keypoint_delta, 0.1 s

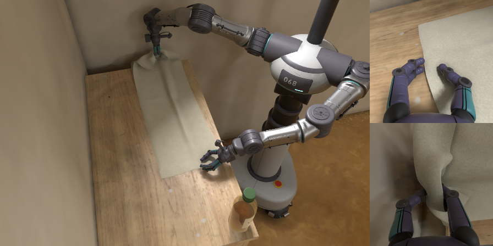R -118 882 1086, 0 100 0, 25 0 -97, 0, tips 0 -8 95, 8 1 96, -8 1 95. L 66 898 543, -86 49 -15, -5 21 98, 21, tips 0 17 96, 8 -15 97, -8 -16 96. Camera 1790, 0 78 62, 100 0 0

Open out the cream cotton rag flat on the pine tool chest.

R499510502493501531508501471t500486502i500521500m500521501 L500502500501500494500501503t500500500i500500500m500499501
